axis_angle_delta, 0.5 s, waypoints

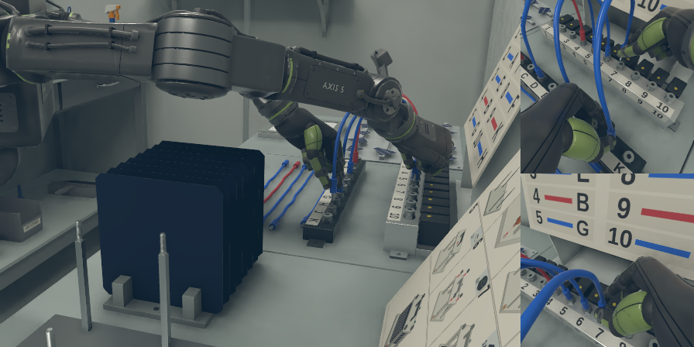R 720 -211 105, 20 62 -76, 95 -32 -1, 0, tips 16 36 124, 17 56 126, 7 45 63, -10 43 56, -22 41 51. L 566 -204 83, 11 -59 -80, -88 -43 20, 0, tips 10 -38 124, 17 -58 126, 6 -45 63, -10 -43 56, -22 -41 51. Base. Camera 212 -1072 391, 24 92 -31, 97 -25 2

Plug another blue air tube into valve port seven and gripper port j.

right position: 0.0 0.0 0.0; thumb: 0.3 1.6 -0.6; index: 0.2 -1.7 -0.8; middle: 0.0 0.0 0.0; ring: 0.0 0.0 0.0; little: 0.1 -0.1 0.1
left position: 0.0 0.0 0.0; thumb: 0.3 -1.1 -0.3; index: 0.1 1.2 -0.4; middle: 0.0 0.0 0.1; ring: 0.0 0.0 0.0; little: 0.0 0.0 0.0
base: 0.0 0.0 0.0
